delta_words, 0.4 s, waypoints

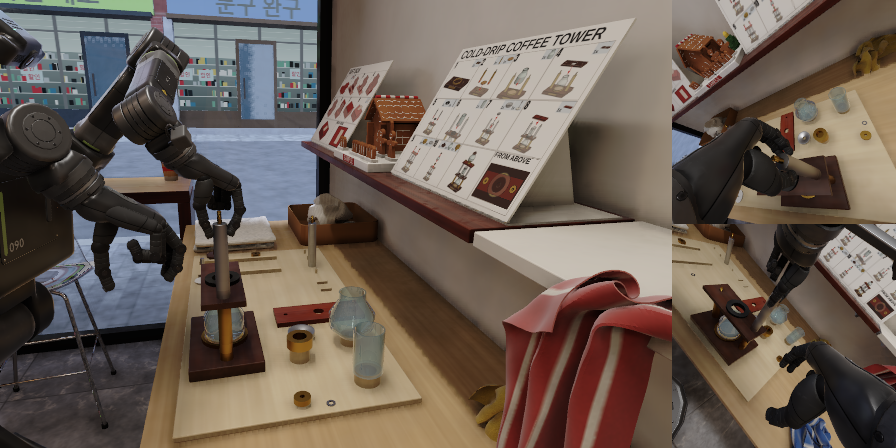R -274 248 591, 0 100 1, 82 0 57, 63, tips 15 8 125, 24 85 126, 6 86 126, -10 40 66, -22 39 59. L -199 227 759, 0 100 0, -80 0 -60, 20, tips 14 -27 125, 24 -61 125, 7 -62 126, -10 -40 66, -21 -39 60. Base. Camera 1281, 1 27 96, 100 -2 0

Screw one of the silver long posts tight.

R away 1 tipaway 0 open 1t500499500i500500500m500500500r500500500l500500498 L left 2 cw 34 close 16t502488497i498503499m499505497r500500497l501500497 B500501500
